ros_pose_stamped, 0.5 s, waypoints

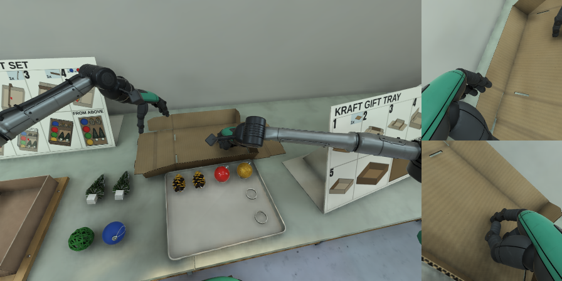R 520 -189 9, 2 0 -100, 100 0 2, 0, tips 32 78 94, 29 109 122, 5 41 64, -10 38 59, -22 38 54. L 635 47 98, 0 0 -100, -66 75 -1, 96, tips 15 10 123, 21 -103 125, 4 -104 126, -12 -104 122, -28 -101 104. Base. Head -14 38. Camera 142 -20 483, 67 -19 -72, -24 -97 3
right_pose: {position: {x: 0.5199, y: -0.1885, z: 0.0095}, orientation: {x: 0.707, y: 0.707, z: 0.009, w: 0.006}}
right_gripper: {position: 0.0000}
right_thumb: {thumb_x: 0.0322, thumb_y: 0.0779, thumb_z: 0.0940}
right_index: {index_x: 0.0288, index_y: 0.1095, index_z: 0.1216}
right_middle: {middle_x: 0.0051, middle_y: 0.0406, middle_z: 0.0637}
right_ring: {ring_x: -0.0099, ring_y: 0.0377, ring_z: 0.0587}
right_little: {little_x: -0.0219, little_y: 0.0377, little_z: 0.0544}
left_pose: {position: {x: 0.6346, y: 0.0470, z: 0.0977}, orientation: {x: -0.355, y: 0.935, z: -0.003, w: 0.000}}
left_gripper: {position: 0.0960}
left_thumb: {thumb_x: 0.0147, thumb_y: 0.0098, thumb_z: 0.1234}
left_index: {index_x: 0.0209, index_y: -0.1034, index_z: 0.1247}
left_middle: {middle_x: 0.0041, middle_y: -0.1038, middle_z: 0.1256}
left_ring: {ring_x: -0.0124, ring_y: -0.1044, ring_z: 0.1217}
left_little: {little_x: -0.0276, little_y: -0.1012, little_z: 0.1040}
base: {forward: 0.0000, left: 0.0000, turn_left: 0.000}
head: {pan: -0.243, tilt: 0.664}

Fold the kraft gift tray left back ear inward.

right_pose: {position: {x: 0.5203, y: -0.1892, z: 0.0028}, orientation: {x: 0.712, y: 0.702, z: 0.000, w: -0.002}}
right_thumb: {thumb_x: 0.0326, thumb_y: 0.0784, thumb_z: 0.0939}
right_index: {index_x: 0.0289, index_y: 0.1098, index_z: 0.1211}
right_middle: {middle_x: 0.0050, middle_y: 0.0406, middle_z: 0.0636}
right_ring: {ring_x: -0.0102, ring_y: 0.0370, ring_z: 0.0594}
right_little: {little_x: -0.0216, little_y: 0.0378, little_z: 0.0543}
left_pose: {position: {x: 0.6545, y: 0.0650, z: 0.0971}, orientation: {x: -0.415, y: 0.910, z: 0.000, w: 0.002}}
left_thumb: {thumb_x: 0.0147, thumb_y: 0.0097, thumb_z: 0.1235}
left_index: {index_x: 0.0212, index_y: -0.1043, index_z: 0.1245}
left_middle: {middle_x: 0.0041, middle_y: -0.1040, middle_z: 0.1255}
left_ring: {ring_x: -0.0123, ring_y: -0.1037, ring_z: 0.1216}
left_little: {little_x: -0.0279, little_y: -0.1028, little_z: 0.1037}
base: {forward: 0.0001, left: 0.0001, turn_left: 0.000}
